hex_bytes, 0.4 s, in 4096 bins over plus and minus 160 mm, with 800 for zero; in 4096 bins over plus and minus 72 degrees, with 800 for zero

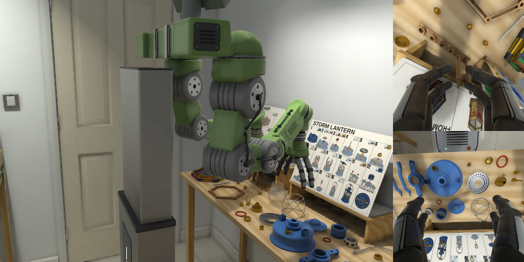R 374 416 1174, 0 100 0, -39 0 92, 126, tips 18 -74 147, 18 74 147, -18 74 147, -18 -74 147. L 327 481 1656, 13 97 22, -86 0 50, 24, tips 18 20 146, 18 -20 147, -18 -20 147, -18 20 146. Base. Camera 1431, 0 20 98, 100 -2 0

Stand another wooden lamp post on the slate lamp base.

80080080080080080000080080080080080080080080080080080080080D80783E800800800CFD800800800800800800800800800800800800800800800
